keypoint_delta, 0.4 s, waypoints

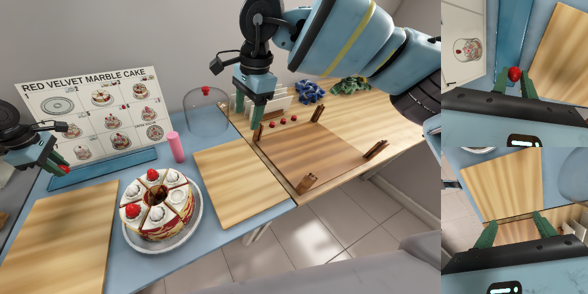R 73 237 345, -1 100 -1, -39 0 92, 75. L -508 388 276, 0 100 1, 37 1 -93, 27. Base. Camera 463, 0 72 69, 100 0 0

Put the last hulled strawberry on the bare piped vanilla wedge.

R500500500 L650440461498500503502501492 B500500500
